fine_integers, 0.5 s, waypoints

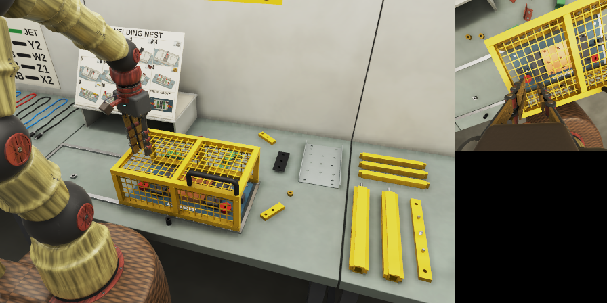R 389 5 996, 1 -2 -100, -37 -93 2, 27. Camera -364 -461 1603, 77 22 -60, 25 -97 -2
38859,479,99566,30658,-5882,155,2671

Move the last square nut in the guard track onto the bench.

38907,15592,96731,31140,-4383,7,2670
